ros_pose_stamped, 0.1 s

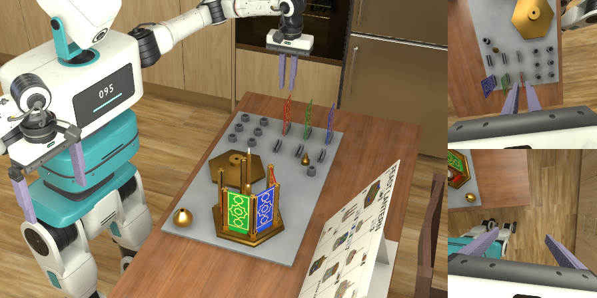R 274 -291 1167, 0 0 -100, 0 -100 0, 128. L 367 521 1071, 0 -1 -100, -97 -24 0, 18. Base. Camera 1096 -835 1997, -46 65 -61, 82 57 -1
right_pose: {position: {x: 0.2742, y: -0.2905, z: 1.1673}, orientation: {x: -1.000, y: 0.000, z: 0.000, w: 0.000}}
right_gripper: {position: 0.1280}
left_pose: {position: {x: 0.3674, y: 0.5207, z: 1.0706}, orientation: {x: 0.788, y: -0.616, z: 0.002, w: 0.002}}
left_gripper: {position: 0.0181}
base: {forward: 0.0000, left: 0.0000, turn_left: 0.000}

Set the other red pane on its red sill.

right_pose: {position: {x: 0.2741, y: -0.2909, z: 1.1671}, orientation: {x: -1.000, y: 0.000, z: 0.000, w: 0.000}}
left_pose: {position: {x: 0.3650, y: 0.5368, z: 1.0566}, orientation: {x: 0.788, y: -0.615, z: 0.000, w: 0.000}}
base: {forward: 0.0002, left: 0.0000, turn_left: 0.000}
